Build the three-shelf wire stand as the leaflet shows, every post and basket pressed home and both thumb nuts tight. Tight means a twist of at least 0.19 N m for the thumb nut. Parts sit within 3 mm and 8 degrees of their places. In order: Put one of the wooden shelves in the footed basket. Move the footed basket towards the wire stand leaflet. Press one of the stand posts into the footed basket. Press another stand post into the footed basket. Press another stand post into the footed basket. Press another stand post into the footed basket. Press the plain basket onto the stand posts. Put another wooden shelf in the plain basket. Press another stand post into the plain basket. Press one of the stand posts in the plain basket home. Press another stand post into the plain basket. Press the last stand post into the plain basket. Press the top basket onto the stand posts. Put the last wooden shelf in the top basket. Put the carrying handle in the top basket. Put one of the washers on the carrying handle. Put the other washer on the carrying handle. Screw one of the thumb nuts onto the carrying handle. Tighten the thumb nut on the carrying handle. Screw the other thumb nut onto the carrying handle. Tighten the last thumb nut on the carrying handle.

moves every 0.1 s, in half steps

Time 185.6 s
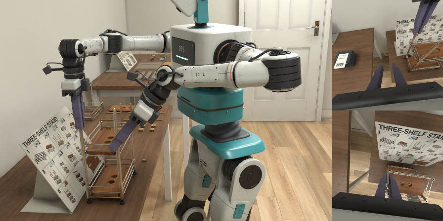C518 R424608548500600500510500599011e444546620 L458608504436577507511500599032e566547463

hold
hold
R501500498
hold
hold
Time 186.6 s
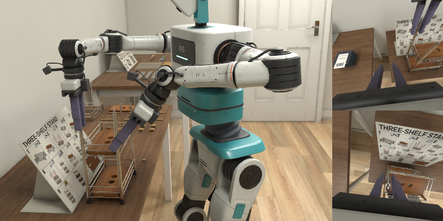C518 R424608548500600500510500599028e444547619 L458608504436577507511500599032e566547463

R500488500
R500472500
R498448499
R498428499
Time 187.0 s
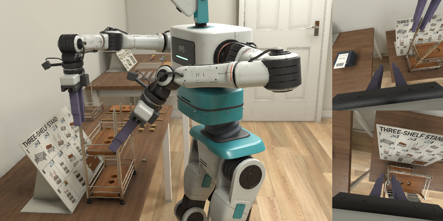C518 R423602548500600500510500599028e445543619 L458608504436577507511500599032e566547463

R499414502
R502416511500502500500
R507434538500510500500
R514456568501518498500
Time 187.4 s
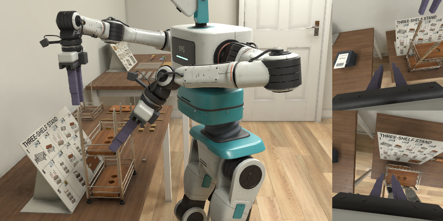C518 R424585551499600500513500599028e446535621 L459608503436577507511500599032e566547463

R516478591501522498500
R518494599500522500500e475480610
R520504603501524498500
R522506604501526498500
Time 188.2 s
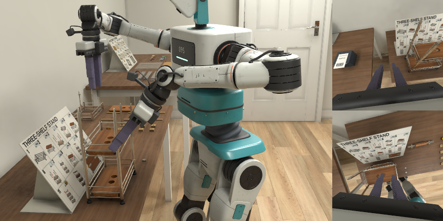C518 R432584594499600500547500588028e441533666 L458608504436577507511500599032e566548463

R519506607501526498500
R517510608501526498500
R516510605501524498500
R517510603501524498500e545516593
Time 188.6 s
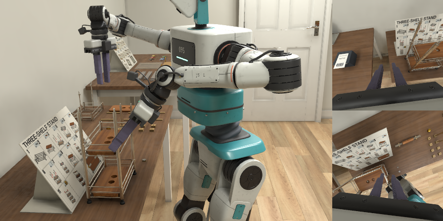C518 R436586616499600500562500578028e448537688 L458608504436577507511500599032e567548463

R517514603501524498500
R515518602501524498500
R515520602501524498500
R517518601503524499500
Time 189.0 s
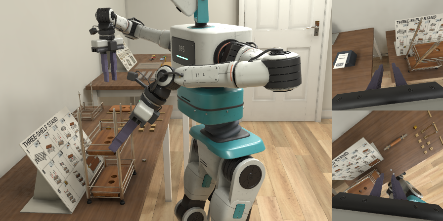C518 R440589639500600499575501566028e461543708 L458608504436577507511500599032e566547463

R517522601503524499500
R514524601501524498500
R509528601501522498500
R507532597503522499500
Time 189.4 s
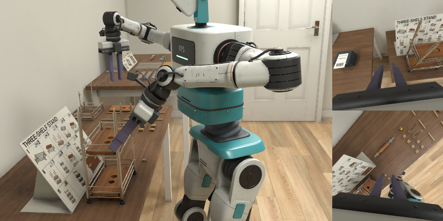C518 R443594661500600499586500551028e480551722 L458608504436577507511500599032e566547463

R506538594503522499500e580536534
R506540591501522498500
R506542591501522498500
R503544592502520501500
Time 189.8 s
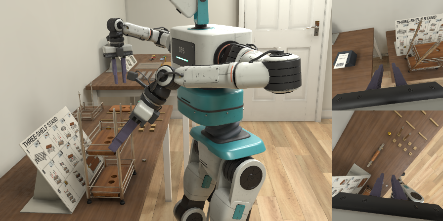C518 R444603681501600500593499536028e498558728 L458608504436577507511500599032e567548463

R503546592502520501500e572520510
R506546591502520501500
R504548590502520501500
R505548593502522501500e549512501
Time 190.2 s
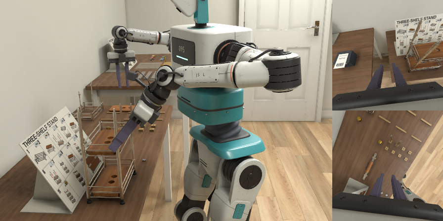C518 R445613701501600500598499522028e512561730 L458608504436577507511500599032e566547463

R505546593502522501500 Le500498500
R505546593502520501500e534508498
R505548593502520501500
R507548593502520501500
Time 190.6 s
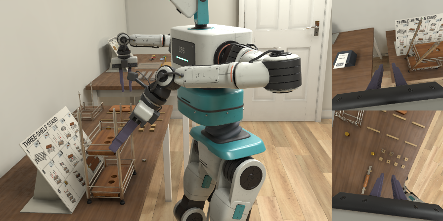C518 R446624721501600500600499506028e520563729 L459608504436577507511500599032e566548463

R507546590502520501500e511506498
R504550583500520500500
R501556565500516500500
R502562546503510499500
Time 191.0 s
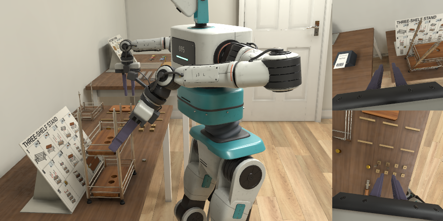C518 R448635739501600499600499492028e521563729 L458608504436577507511500599032e566547463

R501562524502506501500e496510500
R499558509
R499556502502500501500
R501552498
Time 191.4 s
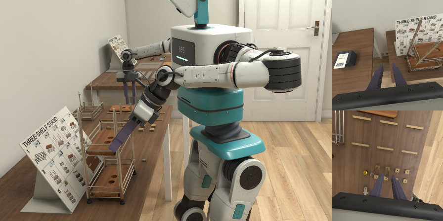C518 R448648742501600500599499489028e519565729 L458608504436577507511500599032e566547463

R503552499e494512498
R500550500
R499546502
R499542502
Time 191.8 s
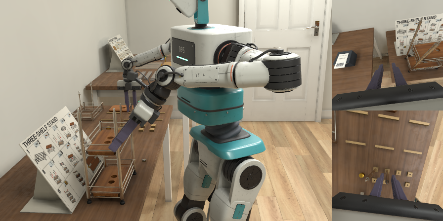C518 R448659742501600500599499490028e517566729 L458608504436577507511500599032e566547463

R500532500
R498520499
hold
R500502500
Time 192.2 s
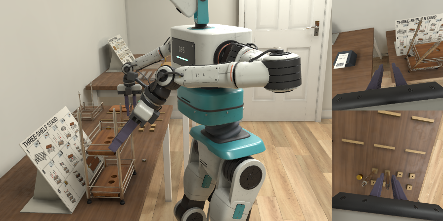C518 R448664742501600500599499490028e514566729 L458608504436577507511500599032e566547463

hold
R500500500500500500472
R500500500
hold
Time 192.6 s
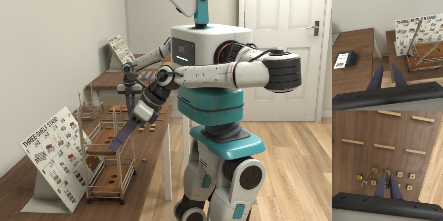C518 R448664742501600500599499490011e515566729 L458608504436577507511500599032e566547463

hold
hold
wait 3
R502496501
R503490499
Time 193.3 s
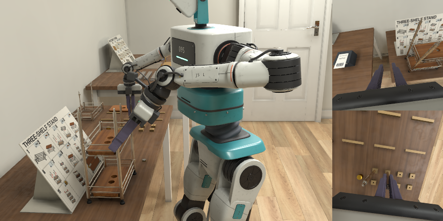C518 R448664742501600500599499490011e515566729 L458608504436577507511500599032e566547463

R501482498e510504499
R501472498
R501454498
R499438497
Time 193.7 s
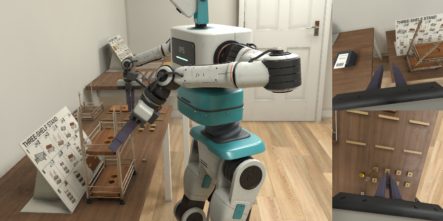C518 R448656742501600500599499490011e518566729 L458608504436577507511500599032e566547463

R498430489500498500500e517492499
R497428475500494500500
R495434449500488500500
R497444427499482497500e504496500
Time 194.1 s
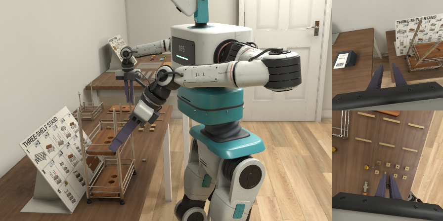C518 R447641734500600501600500496011e521564729 L458608504436577507511500599032e566546463

R494452416498480499500
R493454410498478499500
R494454406498478499500e482496503
R493452403498478499500
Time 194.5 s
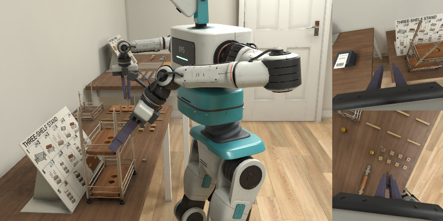C518 R446631714500600501599499512011e520563729 L458608504436577507511500599032e566547463

R495452404498478499500
R495452404498478499500e460496500
R495454404498478499500
R493452403500476500500
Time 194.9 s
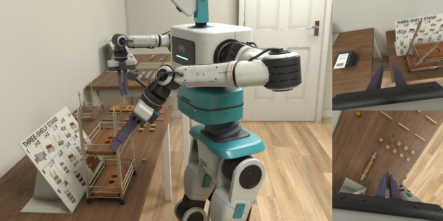C518 R445620693501600501596499529011e511561729 L458608504436577507511500599032e566546463

R495454404500478500500
R495454407498478499500
R495454407498478499500
R494456406497478501500
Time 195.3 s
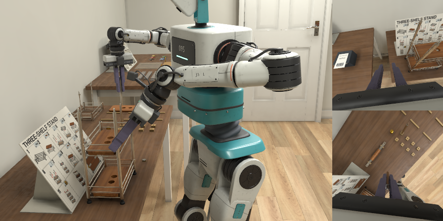C518 R444610673500600501590499545011e495557727 L458608504436577507511500599032e566547463

R494458406497476501500
R495458404498472499500
R489462403498470499500
R483468404498468499500
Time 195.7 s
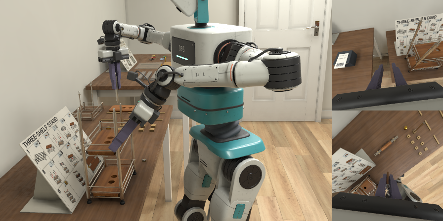C518 R441601652500600501578499562011e475550719 L458608504436577507511500599032e566547463

R485476408498466499500
R487482413499464502500e432468440
R483486418499464502500
R481490422498464499500
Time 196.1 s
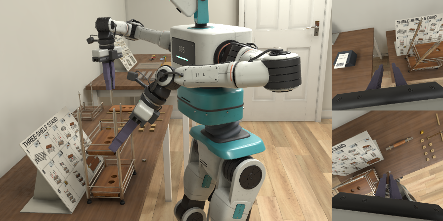C518 R438597633500600501559499581011e459544706 L458608504436577507511500599032e566547463

R482496427498464499500
R484500433499464502500
R483500437499464502500
R485502438499464502500e470488447
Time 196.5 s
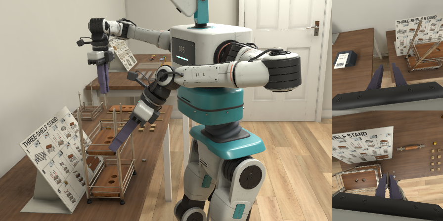C518 R434597619500600501534499594011e449541692 L458608504436577507511500599032e566547463

R485504438497464501500
R482506439497466501500
R486518448500474500500
R491528461500484500500
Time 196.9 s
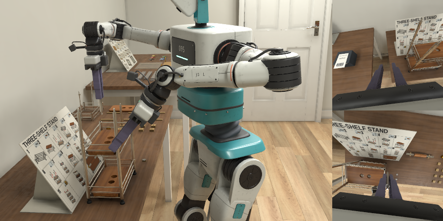C518 R431600607500600501513499599011e443540681 L458608504436577507511500599032e566547463

R495524478499492502500
R496512491
hold
R501502498
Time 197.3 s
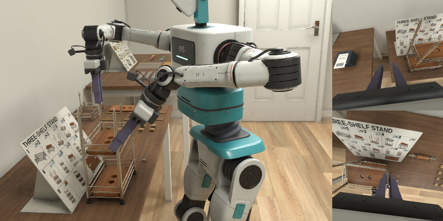C518 R431603605499600501510499599011e442542678 L458608504436577507511500599032e566547463

hold
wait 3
R498500499
R497502498
R497506498
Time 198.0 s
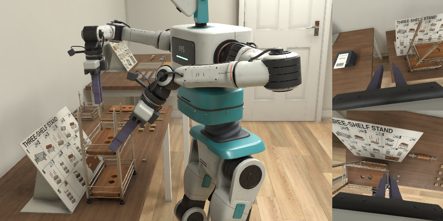C518 R430603604500600501511499599011e442542678 L458608504436577507511500599032e566547463

R497510498
R498510499
R500510500
R500510500
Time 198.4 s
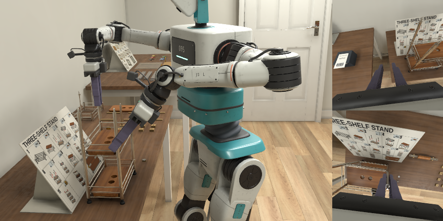C518 R430606604499600501511500599011e442543678 L458608504436577507511500599032e566547463

R500510500
R500510500
R500508500
R500504500
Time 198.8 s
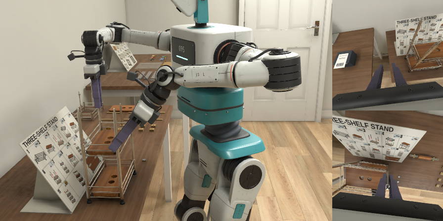C518 R430608604500600501511499599011e442544678 L458608504436577507511500599032e566547463

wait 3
R500502500
hold
R501504498
R501504498
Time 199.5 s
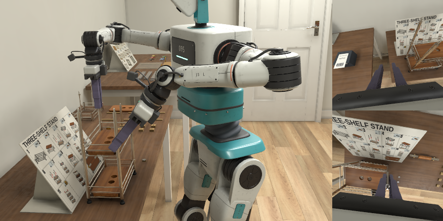C518 R430608604500600501511500599011e442544678 L458608504436577507511500599032e566547463

R500504500
R500504500
R500504500
R500504500
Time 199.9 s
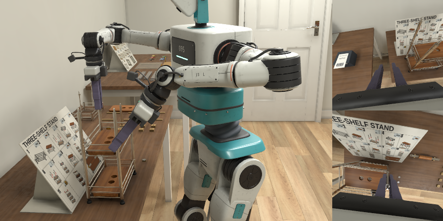C518 R430609604500600501511499599011e442544678 L458608504436577507511500599032e566547463

R500504500
R501506498
R501508498
hold
R501510498
hold
R501512498
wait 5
R501506498
R501502498500500500517
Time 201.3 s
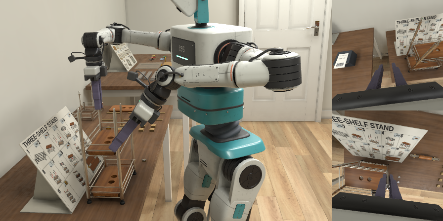C518 R430609604500600501511500599011e442544678 L458608504436577507511500599032e566547463

R501500498
hold
hold
hold
hold
